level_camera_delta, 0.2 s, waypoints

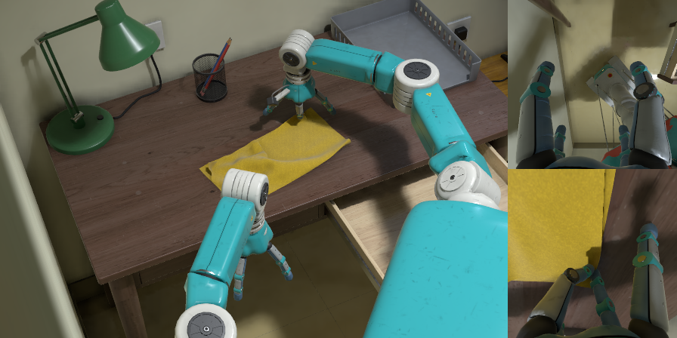R 35 1411 1549, 2 100 9, 5 -9 99, 0, tips 0 -6 125, 84 0 118, 0 3 127, -81 0 120. L -76 1292 991, 0 100 0, 37 0 93, 126, tips 0 73 123, 73 0 123, 0 -73 123, -73 0 123. Camera 2197, -4 72 69, 100 6 0

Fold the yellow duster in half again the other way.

R511501505501506500500t500511494i500500501m500483492r502500500 L500500500
